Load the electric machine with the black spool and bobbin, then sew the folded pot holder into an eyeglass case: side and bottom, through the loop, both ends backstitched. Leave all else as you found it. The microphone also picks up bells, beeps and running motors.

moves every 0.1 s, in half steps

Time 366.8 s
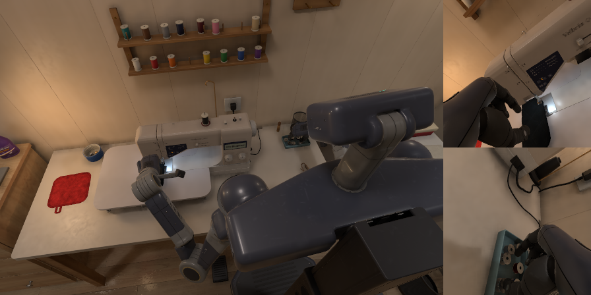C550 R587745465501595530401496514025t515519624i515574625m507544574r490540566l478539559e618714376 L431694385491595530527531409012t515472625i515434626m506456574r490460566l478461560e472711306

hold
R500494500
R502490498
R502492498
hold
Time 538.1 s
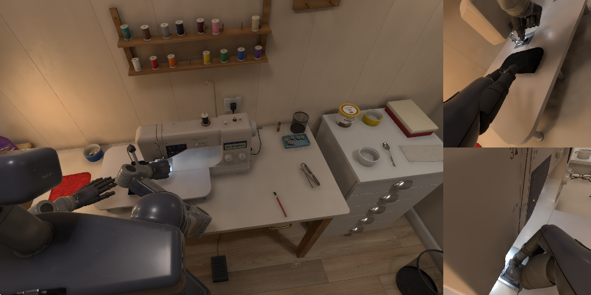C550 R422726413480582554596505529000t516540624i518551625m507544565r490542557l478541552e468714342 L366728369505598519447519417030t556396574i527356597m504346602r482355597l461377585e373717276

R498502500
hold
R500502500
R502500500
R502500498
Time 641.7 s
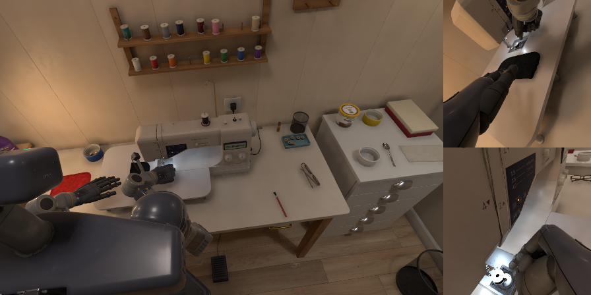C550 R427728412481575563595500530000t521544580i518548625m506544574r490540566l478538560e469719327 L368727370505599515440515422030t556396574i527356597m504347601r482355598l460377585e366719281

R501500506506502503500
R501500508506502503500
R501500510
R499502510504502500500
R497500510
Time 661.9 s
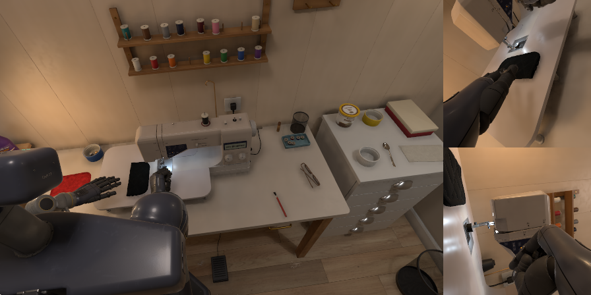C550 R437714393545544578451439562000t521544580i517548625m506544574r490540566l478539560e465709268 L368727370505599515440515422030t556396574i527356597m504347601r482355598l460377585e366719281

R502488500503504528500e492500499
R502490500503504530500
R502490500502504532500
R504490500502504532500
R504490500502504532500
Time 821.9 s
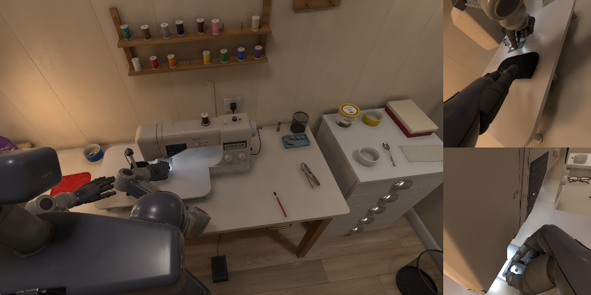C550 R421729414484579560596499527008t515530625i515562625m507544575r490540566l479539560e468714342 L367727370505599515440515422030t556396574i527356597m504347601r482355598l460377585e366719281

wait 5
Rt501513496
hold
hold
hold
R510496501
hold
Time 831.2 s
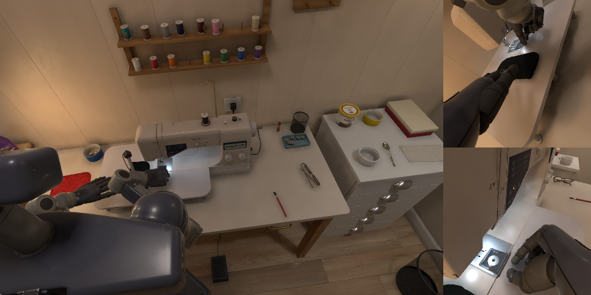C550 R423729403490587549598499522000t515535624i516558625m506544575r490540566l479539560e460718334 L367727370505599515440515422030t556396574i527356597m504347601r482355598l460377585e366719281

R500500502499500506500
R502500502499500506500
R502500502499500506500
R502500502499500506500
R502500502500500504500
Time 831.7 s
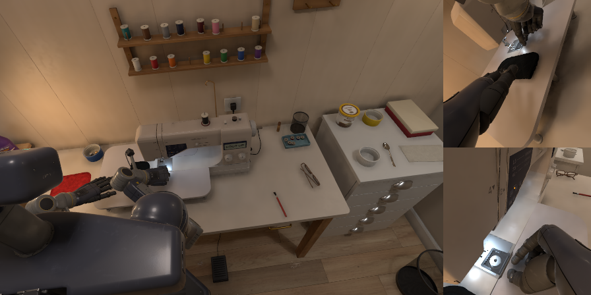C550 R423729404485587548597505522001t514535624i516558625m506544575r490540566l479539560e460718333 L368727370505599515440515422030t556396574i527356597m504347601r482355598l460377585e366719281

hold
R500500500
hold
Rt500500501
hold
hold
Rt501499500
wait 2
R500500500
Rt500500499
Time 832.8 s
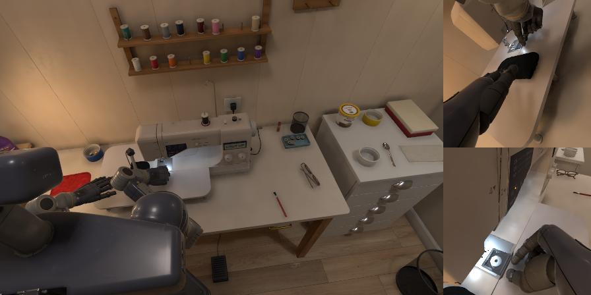C550 R423729405485586548597505522001t515535625i516558625m506544575r490540566l479539560e460718333 L368727370505599515440515422030t556396574i527356597m504347601r482355598l460377585e366719281

R500500500
R502500500i499501501
hold
hold
Ri499503500
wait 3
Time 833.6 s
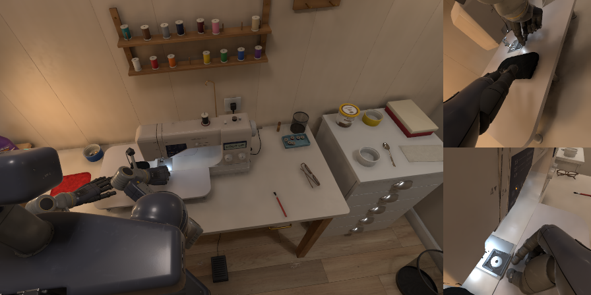C550 R423729405485586548597505522001t516535624i516558625m506544575r490540566l479539560e460718333 L367727370505599515440515422030t556396574i527356597m504347601r482355598l460377585e366719281

R500500500i499503501
hold
R500500502
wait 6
R500500500
hold
R500500502
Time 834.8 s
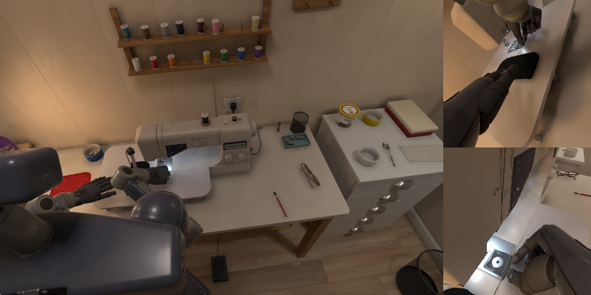C550 R423729405485586548597505522001t516535624i516559626m506544575r490540566l479539560e460718334 L367727370505599515440515422030t556396574i527356597m504347601r482355598l460377585e366719281

hold
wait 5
R500500500i500501500
hold
R500500502
hold
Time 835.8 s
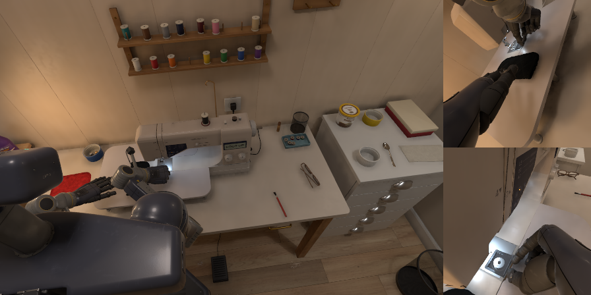C550 R423729406485587548597505522001t516535624i516559625m506544575r490540566l479539560e460717335 L368727370505599515440515422030t556396574i527356597m504347601r482355598l460377585e366719281

Rt499500501
hold
hold
Ri499500501
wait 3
R500500500
R500498502i500501499
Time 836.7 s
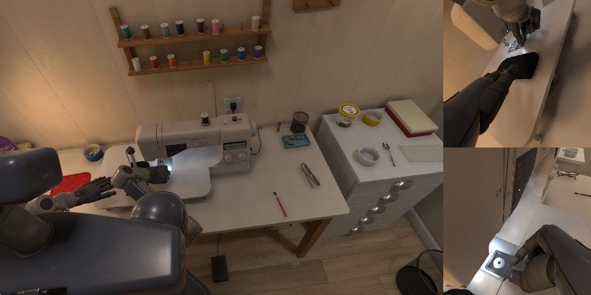C550 R423729406485586548597505522001t515535625i516558626m506544575r490540566l479539560e460717335 L368727370505599515440515422030t556396574i527356597m504347601r482355598l460377585e366719281

R500496502
R500494502
R500494502
R500496502
R500496502
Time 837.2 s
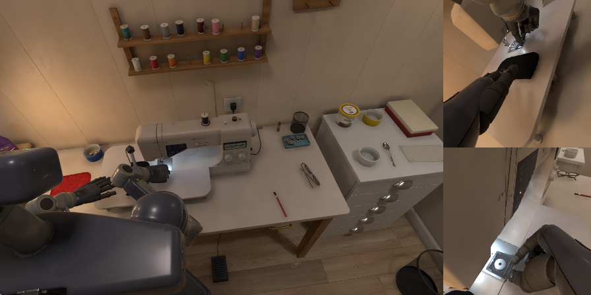C550 R423728407485587548598505522001t515535625i516558625m506544575r490540566l479539560e460717336 L368727370505599515440515422030t556396574i527356597m504347601r482355598l460377585e366719281

R500496502
R500496502
R500496504
R500496504
R500496504
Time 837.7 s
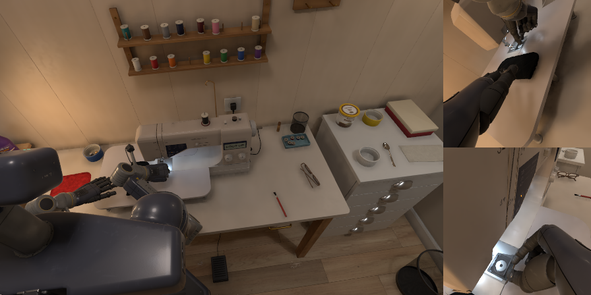C550 R423726407485586548598505522001t515535625i516558625m506544575r490540566l479539560e460717337 L368727369505599515440515422030t556396574i527356597m504347601r482355598l460377585e366719281

R500496504
hold
R500498502
R500498502i499501501
R500498502
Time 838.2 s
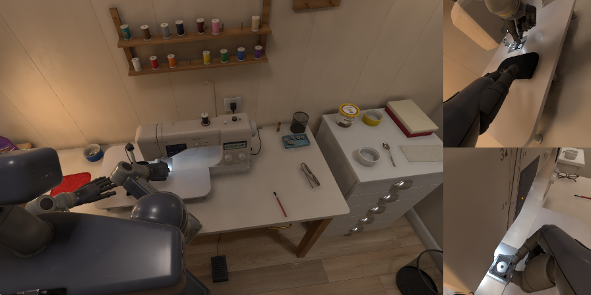C550 R423725408485586548598505522001t515535625i516558625m506544575r490540566l479539560e459716338 L368727370505599515440515422030t556396574i527356597m504347601r482355598l460377585e366719281

hold
hold
hold
Ri499502501
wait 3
R500500502i499502500
R498498504
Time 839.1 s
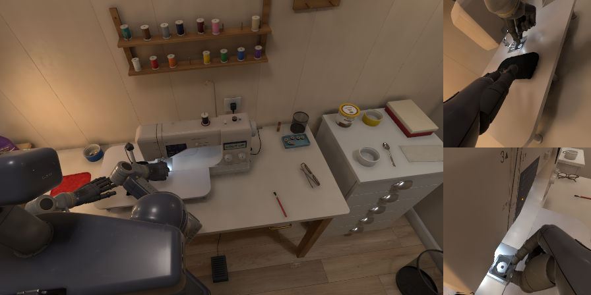C550 R423725408485586548598505522001t515535625i516558626m506544575r490540566l479539560e459716338 L368727369505599515440515422030t556396574i527356597m504347601r482355598l460377585e366719281

R498496504
R500496504i499502500
R500498504i500502499
R500498502
R500498502
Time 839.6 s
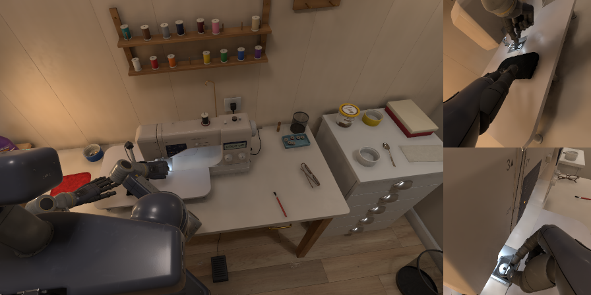C550 R422724409485586548597505522002t515535625i516559625m506544575r490540566l479539560e459716339 L368727370505599515440515422030t556396574i527356597m504347601r482355598l460377585e366719281

R500496502
R500494502
R500494502
Ri499500501
Ri500499501
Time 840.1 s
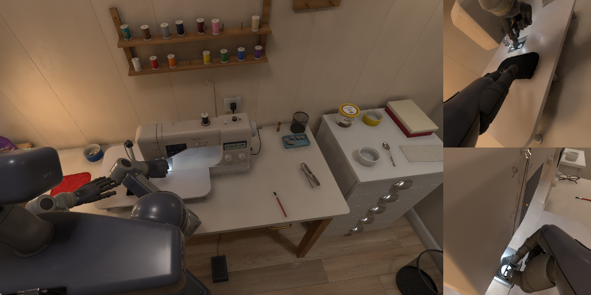C550 R422723410485586548597505522002t515535625i516560625m506544575r490540566l479539560e459715340 L367727370505599515440515422030t556396574i527356597m504347601r482355598l460377585e366719281

hold
Ri500498500
Ri500499500
R500498496502500500500
R501498492504500500500
R503498490504500500500
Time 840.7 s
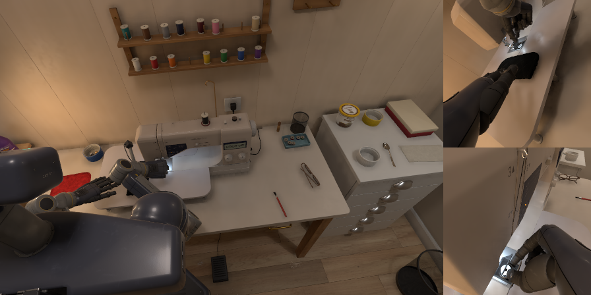C550 R422723409485586549597505522001t515535625i516558626m506544575r490540566l479539560e459716339 L368727370505599515440515422030t556396574i527356597m504347601r482355598l460377585e366719281

R503498492504500500500
R501500494506500501500
R501504494506500501500
R500508496506500501500
R500512496508500499500
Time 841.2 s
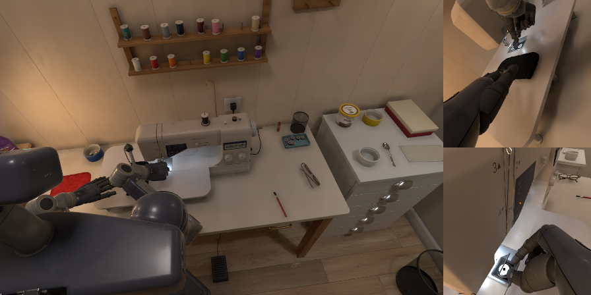C550 R422723408484584553597505522001t515535625i516558626m506544575r490540566l479539560e460717336 L368727370505599515440515422030t556396574i527356597m504347601r482355598l460377585e366719281

R501514494508500499500
R502510496508500501500
R502508500508500501500
R500506502508500501500
R499504506508500499500
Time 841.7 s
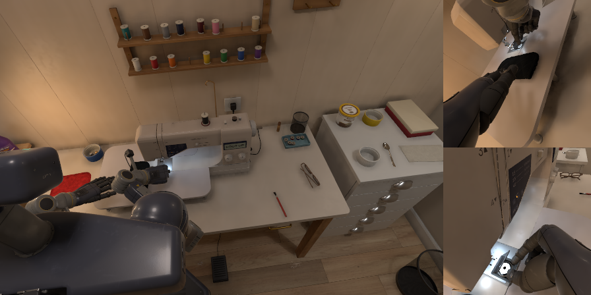C550 R423726408484579559597503523001t515535625i516558626m506544575r490540566l479539560e461719331 L368727370505599515440515422030t556396574i527356597m504347601r482355598l460377585e366719281

R499500510508502499500
R499500510
R499500508502500500500
R499498506
R500498504
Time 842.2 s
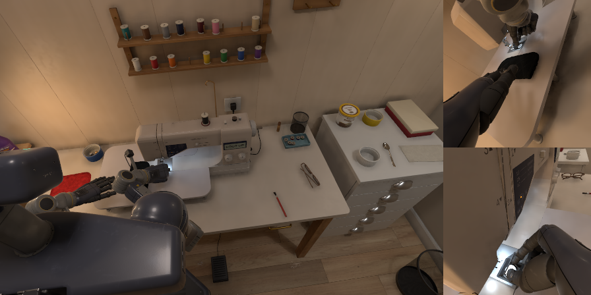C550 R422727411485577562598502522001t515535625i516558626m506544575r490540566l479539560e461718332 L367727370505599515440515422030t556396574i527356597m504347601r482355598l460377585e366719281

R500500504
R502500504
hold
R500498500
hold
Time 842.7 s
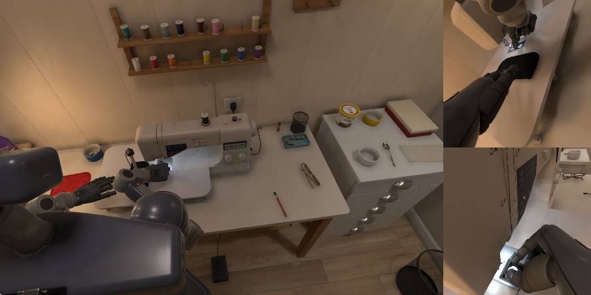C550 R422727412485577562598502522001t515535625i516558626m506544575r490540566l479539560e461718332 L368727370505599515440515422030t556396574i527356597m504347601r482355598l460377585e366719281

hold
hold
R500500500
R498502500
R498504502
R498502502
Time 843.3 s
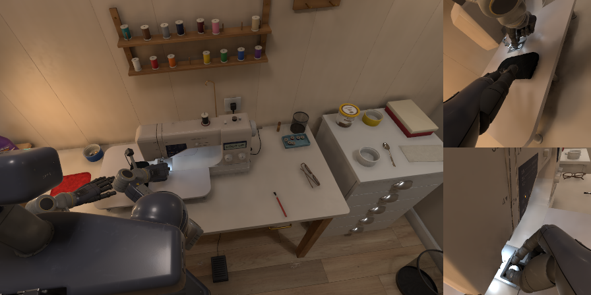C550 R422727413485577562598502522001t515535625i516558626m506544575r490540566l479539560e461718333 L368727370505599515440515422030t556396574i527356597m504347601r482355598l460377585e366719281

R496502502
R496502500
hold
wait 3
R500500500
hold
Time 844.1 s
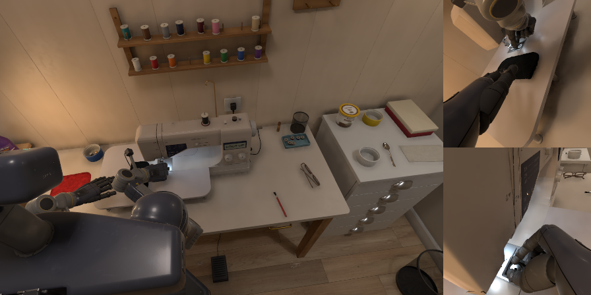C550 R421728413485577562598502522001t515535625i516558626m506544575r490540566l479539560e460718333 L368727370505599515440515422030t556396574i527356597m504347601r482355598l460377585e366719281

hold
hold
hold
R500498500
hold
hold
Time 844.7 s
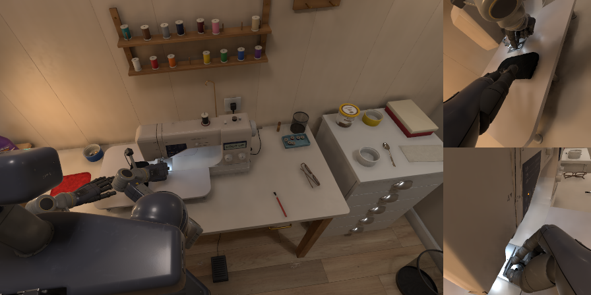C550 R421728414485577562598502522001t515535625i516558626m506544575r490540566l479539560e460718334 L368727370505599515440515422030t556396574i527356597m504347601r482355598l460377585e366719281

R500500500
hold
hold
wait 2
R500498498
R500498500
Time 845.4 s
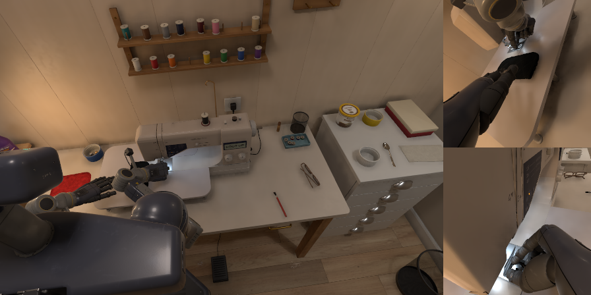C550 R421728414485577562598502522001t515535625i516558626m506544575r490540566l479539560e460718334 L368727370505599515440515422030t556396574i527356597m504347601r482355598l460377585e366719281

R500498502
hold
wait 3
Ri500500499
hold
hold
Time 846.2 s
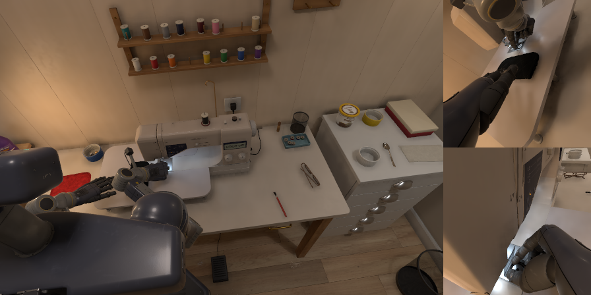C550 R421728414485577562598502522001t515535625i516558625m506544575r490540566l479539560e460718334 L368727370505599515440515422030t556396574i527356597m504347601r482355598l460377585e366719281

hold
R501498490
R502496480
R505496474496500500500i500500501
R505494474490500499500
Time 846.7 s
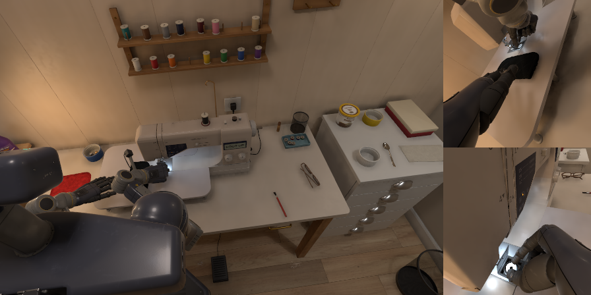C550 R421727411485577561598502522001t515535625i516558625m506544575r490540566l479539560e460718332 L367727370505599515440515422030t556396574i527356597m504347601r482355598l460377585e366719281

R505494474488500499500
R505494476486498496500
R506494481486498496500
R508494487488500497500
R507496491490500497500
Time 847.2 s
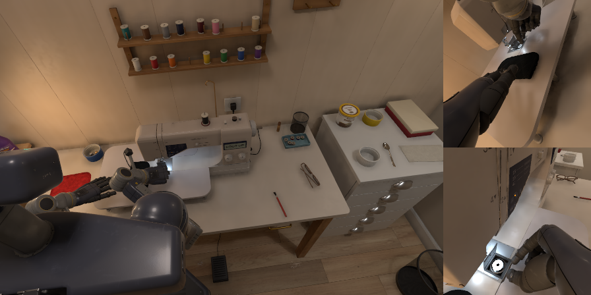C550 R423726405487585551597502522001t515535625i516558626m506544575r490540566l479539560e460718333 L368727370505599515440515422030t556396574i527356597m504347601r482355598l460377585e366719281

R507496493492500499500
hold
hold
hold
R500500502502500498500t500499500i500501500
R497500508e503496510
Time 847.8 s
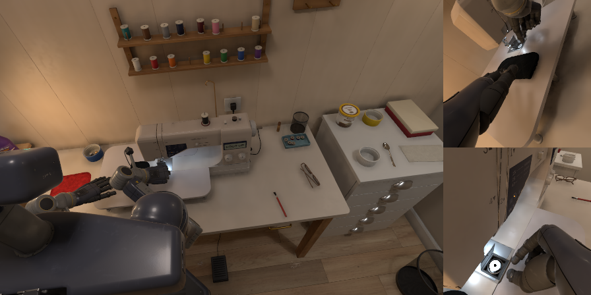C550 R424726405487586549597502522002t515535625i516559626m506544575r490540566l479539560e460718334 L368727370505599515440515422030t556396574i527356597m504347601r482355598l460377585e366719281

R497500510502500500500e503496512
R497500512504500500500
R496500514504500498500
R496500516504500498500
R496502516504500498500
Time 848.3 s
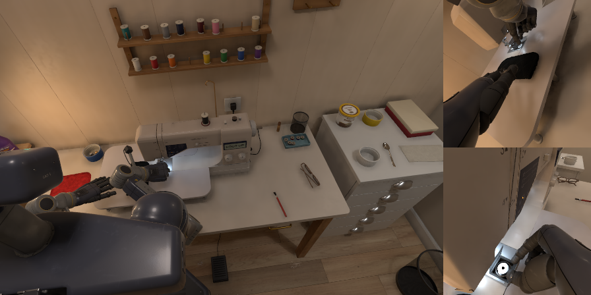C550 R423726409488585551597500522003t515534625i516559626m506544575r490540566l479539560e460717337 L368727370505599515440515422030t556396574i527356597m504347601r482355598l460377585e366719281

R498504514504500498500
R498504514
R498504514
R497502512
R497502508
